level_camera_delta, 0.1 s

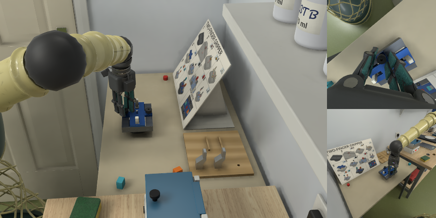R -145 736 1070, 0 100 1, 75 0 67, 30. Camera 774, 0 57 82, 100 0 0

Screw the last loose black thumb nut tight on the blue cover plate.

R500501500500448500500
